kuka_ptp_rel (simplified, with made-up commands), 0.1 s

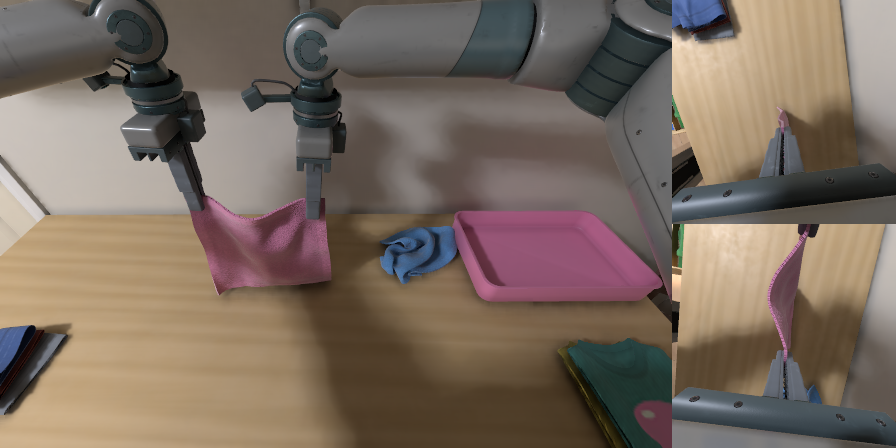R joints 110 13 -96 96 111 -83 -10, 549 43 1004, -2 7 -100, 100 3 -2, 3. L joints 109 46 -90 111 105 -99 152, 548 244 1024, 2 3 -100, 100 -6 2, 3. Torso joints 611. Base. Head 0 42. Camera 139 1 1342, 74 0 -67, 0 -100 0

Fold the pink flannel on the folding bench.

R: PTP_REL {A1 0.53, A2 -0.03, A3 0.31, A4 -0.42, A5 0.57, A6 -0.52, A7 -0.25}
R: GRIP(0.0)
L: PTP_REL {A1 0.68, A2 -0.20, A3 0.18, A4 -0.52, A5 0.63, A6 -0.55, A7 -0.17}
L: GRIP(1.4)
SET_torso({t1 -7.7})
